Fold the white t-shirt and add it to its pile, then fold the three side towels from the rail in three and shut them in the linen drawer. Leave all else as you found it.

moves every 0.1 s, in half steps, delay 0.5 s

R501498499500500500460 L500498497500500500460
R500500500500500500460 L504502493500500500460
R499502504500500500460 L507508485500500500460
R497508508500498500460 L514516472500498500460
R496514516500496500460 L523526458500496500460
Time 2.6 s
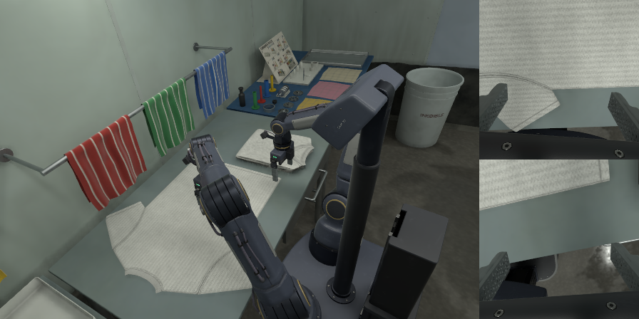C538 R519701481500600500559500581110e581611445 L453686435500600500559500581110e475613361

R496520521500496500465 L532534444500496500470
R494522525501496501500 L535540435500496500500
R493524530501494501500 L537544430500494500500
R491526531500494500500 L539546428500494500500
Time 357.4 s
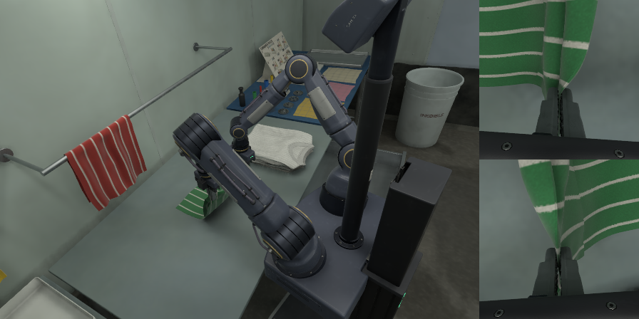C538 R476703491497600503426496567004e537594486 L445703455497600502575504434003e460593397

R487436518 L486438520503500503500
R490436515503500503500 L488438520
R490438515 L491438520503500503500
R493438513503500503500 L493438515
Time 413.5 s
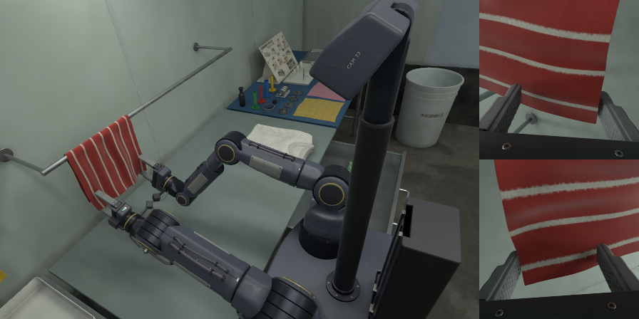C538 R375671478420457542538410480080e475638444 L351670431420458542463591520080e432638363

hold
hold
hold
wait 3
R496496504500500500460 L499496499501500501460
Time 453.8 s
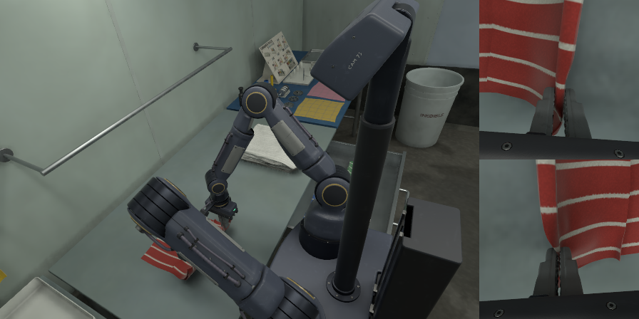C538 R457718432499600501414499551003e500595441 L433718392498600501587502450010e447598346

R474432508501498504500 L476434507501500504500
R476434510503498503500 L477434508
R473434510 L479432510501500504500
R476434507503500503500 L482434507501498504500
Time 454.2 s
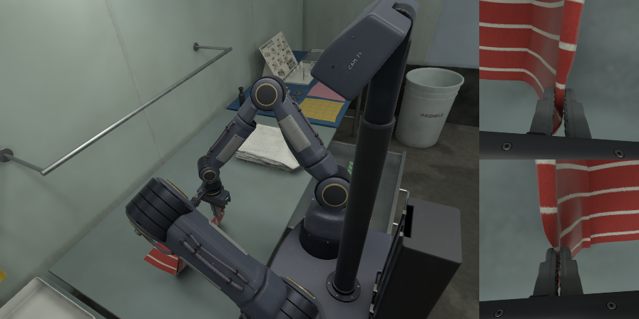C538 R451705434497600502413497550003e507591441 L428705394497600502587504451010e449593339

R477434505501498504500 L483434508
R480432505501498504500 L484432507503498503500
R483432505501498504500 L486432506
R486432503 L489432503501498504500
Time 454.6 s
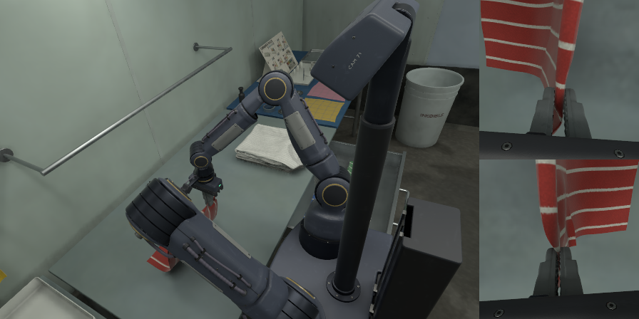C538 R446691437495600503413494549003e512587441 L423691396494600503587506451010e452589335

R489434503503500503500 L489434503501498504500
R490436504503500503500 L489436503
R490436504503498503500 L487438504503500503500
R491446503503498503500 L490446501501500504500
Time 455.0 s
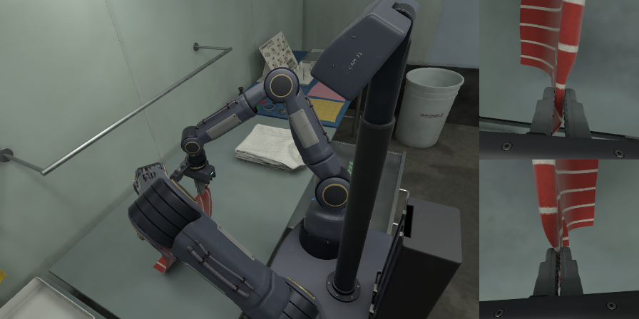C538 R441679438493600504413491548003e516585440 L419679397492600504587509452010e455587331

R491456503 L492454500
R496470501 L494468500
R497480500500500503500 L497482500
R499490499 L500492500
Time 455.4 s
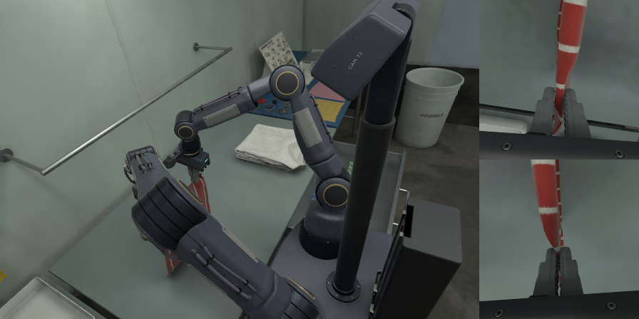C538 R438664439490599505413489548003e519583439 L416664398490599505588511453010e458584329

L501496499501498501500
hold
hold
hold
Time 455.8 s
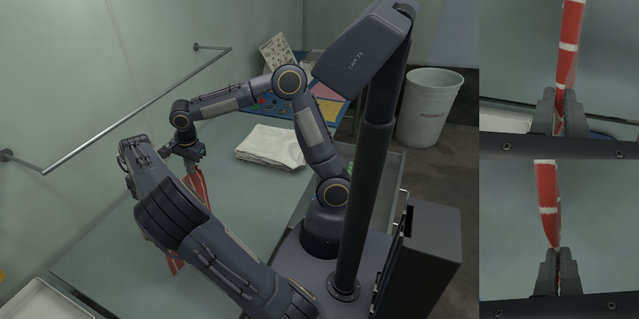C538 R436656439489599506413487547003e520583438 L414656398488599506587513453010e460583328

hold
hold
R503498500
hold
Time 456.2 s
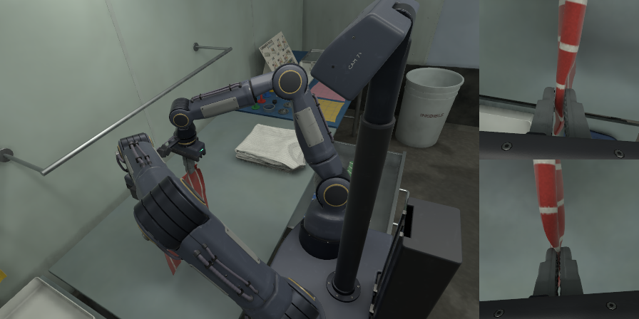C538 R436655439488599506413486547003e520582438 L414655399488599506588514454010e460583328

hold
hold
hold
hold
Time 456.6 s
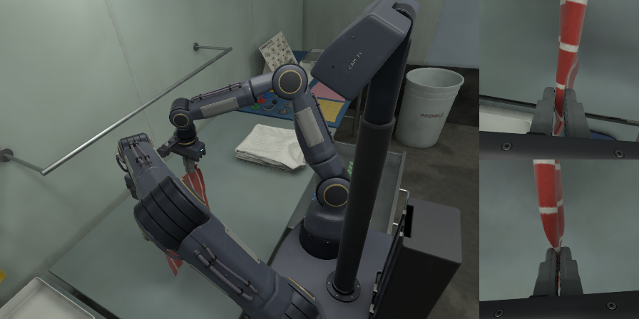C538 R436655439488599506413486547003e520582438 L414655398488599506588514454010e460583328

hold
hold
hold
hold
